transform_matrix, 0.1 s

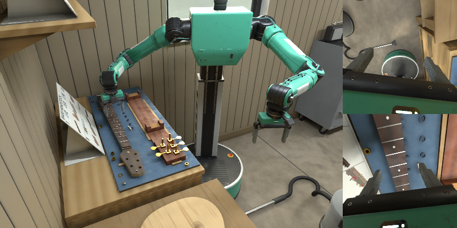R 327 -593 116, 0 1 -100, -42 91 1, 80. L 702 130 196, 0 0 -100, 0 -100 0, 110. Base. Camera 1524 -257 833, -85 -1 -52, 0 100 -2
right matrix: -0.909 -0.417 -0.001 0.327 -0.416 0.909 0.009 -0.593 -0.003 0.008 -1.000 0.116; gripper: 0.080
left matrix: 1.000 0.001 -0.003 0.702 0.001 -1.000 0.002 0.130 -0.003 -0.002 -1.000 0.196; gripper: 0.110
base: 0.000 0.000 0.000

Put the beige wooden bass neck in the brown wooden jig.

right matrix: -0.909 -0.417 0.003 0.331 -0.417 0.909 0.003 -0.601 -0.004 0.002 -1.000 0.097
left matrix: 1.000 0.001 -0.001 0.702 0.001 -1.000 0.000 0.130 -0.001 0.000 -1.000 0.197
